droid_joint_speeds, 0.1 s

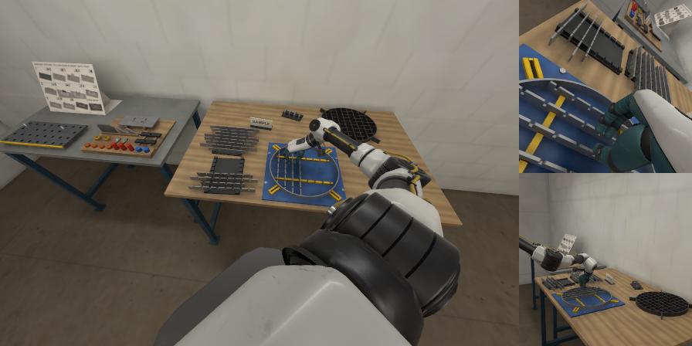R joints -2 63 80 96 -60 -60, 394 -523 70, 4 1 -100, 76 65 4, 11, tips 15 34 124, 24 60 126, 6 60 125, -10 40 61, -22 40 55. Torso joints 453. Base. Head -38 52. Camera 49 -53 698, 48 -38 -79, -62 -79 0

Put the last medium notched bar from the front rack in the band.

[-0.19, -0.09, 0.44, -0.71, 0.48, 1.18, 0.88, 0.000, 0.000, 0.000, 0.000, 0.000, 0.000, 0.000, 0.000, 0.000, 0.000, 0.000, 0.000, 0.000, 0.000, 0.000, 0.000, 0.000, 0.000, 0.00, 0.00, 0.00]
